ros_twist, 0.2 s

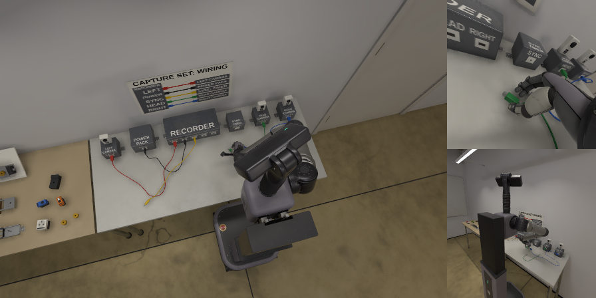R 405 12 26, 18 27 -95, 82 -57 0, 23, tips 13 22 104, 20 57 105, 5 57 106, -8 34 55. Base. Camera -156 229 1514, 36 -10 -93, -24 -97 1

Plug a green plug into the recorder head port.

twist: {linear: {x: 0.000, y: -0.004, z: -0.026}, angular: {x: 0.00, y: 0.00, z: 0.00}}
gripper: {position: 0.023}
thumb: {thumb_x: 0.000, thumb_y: 0.000, thumb_z: 0.000}
index: {index_x: 0.000, index_y: 0.000, index_z: 0.000}
middle: {middle_x: 0.000, middle_y: 0.000, middle_z: 0.000}
ring: {ring_x: 0.000, ring_y: 0.000, ring_z: 0.000}
cmd_vel: {linear: {x: 0.000, y: 0.000}, angular: {z: 0.00}}
